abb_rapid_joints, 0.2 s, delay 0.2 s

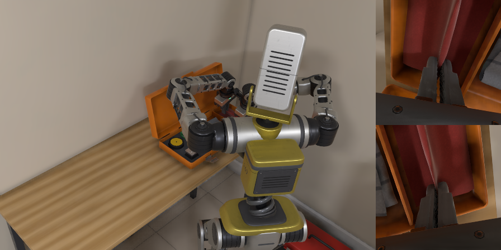R joints 92 24 -104 104 72 -78 44, 459 -71 39, 28 -7 -96, 59 -77 23, 2. L joints 90 11 -102 73 84 -66 -78, 548 -3 39, 24 -12 -96, -59 77 -24, 6. Torso joints 326. Base. Camera -1032 485 1208, 78 -15 -61, -15 -99 6
T_ROB_R: MoveAbsJ [92.4,24.3,-104.3,103.7,71.7,-78.3,44.1], vmax, fine, tool0;
T_ROB_R: g_MoveTo 2.4;
T_ROB_L: MoveAbsJ [90.2,11.3,-102.1,73.0,84.5,-65.8,-77.7], vmax, fine, tool0;
T_ROB_L: g_MoveTo 5.9;
Set_torso [325.6];
Set_base [0.0,0.0,0.0];

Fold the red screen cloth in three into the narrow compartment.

T_ROB_R: MoveAbsJ [91.1,22.4,-105.4,103.8,69.5,-78.7,46.7], vmax, fine, tool0;
T_ROB_R: g_MoveTo 0.0;
T_ROB_L: MoveAbsJ [89.1,13.5,-102.8,76.2,82.3,-63.6,-75.9], vmax, fine, tool0;
T_ROB_L: g_MoveTo 3.4;
